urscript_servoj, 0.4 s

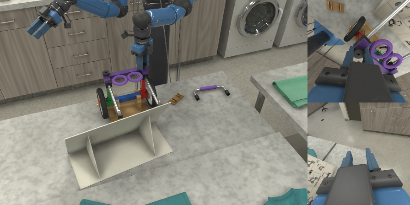R joints 48 -4 129 0 -60 0, 412 -581 415, 61 -67 -42, -74 -67 0, 40. L joints -41 29 80 0 -108 88, 470 -128 261, 0 0 -100, 73 -68 0, 29. Torso joints 837. Base. Camera 1582 -189 1062, -73 7 -68, 10 100 0
servoj([0.8296, -0.0728, 2.2589, -0.0085, -1.0540, 0.0071]) # right
rq_move(146) # right
servoj([-0.7213, 0.4988, 1.3892, 0.0016, -1.8860, 1.5395]) # left
rq_move(177) # left
set_torso([0.837])
set_base([0.000, 0.000, 0.0000])

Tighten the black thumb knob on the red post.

servoj([-0.7238, 0.5034, 1.3802, -0.0042, -1.8866, 0.7002]) # left
rq_move(190) # left
set_base([0.000, 0.000, 0.0002])
